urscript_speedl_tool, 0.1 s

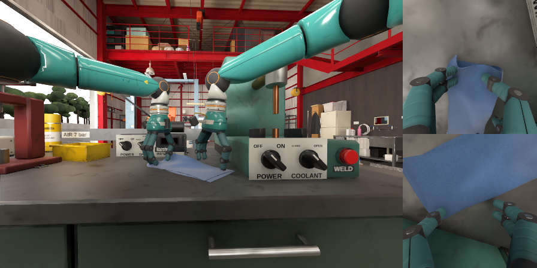R 30 87 418, -7 99 10, -56 -12 82, 86, tips 0 -53 145, 12 50 147, -12 50 147. L -136 91 456, 2 100 2, 53 -3 85, 43, tips 0 30 145, 12 -30 146, -12 -30 146. Camera 930, 0 2 100, 100 0 0

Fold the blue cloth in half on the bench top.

speedl(in_tool([0.000, 0.000, 0.000, 0.00, 0.00, 0.00]), a=5) # right
rq_move(74) # right
set_thumb([0.000, 0.000, 0.000]) # right
set_index([0.000, 0.000, 0.000]) # right
set_middle([0.000, 0.000, 0.000]) # right
speedl(in_tool([-0.006, 0.015, -0.003, 0.01, 0.00, 0.16]), a=5) # left
rq_move(140) # left
set_thumb([0.000, 0.011, 0.001]) # left
set_index([0.000, -0.014, 0.000]) # left
set_middle([0.000, -0.022, 0.003]) # left
